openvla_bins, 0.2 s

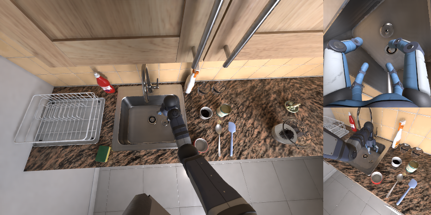R 37 34 814, -3 26 97, -98 20 -8, 84, tips 0 -55 147, 46 0 147, 0 46 147, -46 0 147. Base. Camera 953, 0 -36 -93

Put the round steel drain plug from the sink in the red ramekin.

125 141 141 132 133 153 114 128 132 128 123 128 128 128 123 128 133 128 128 128 128 128
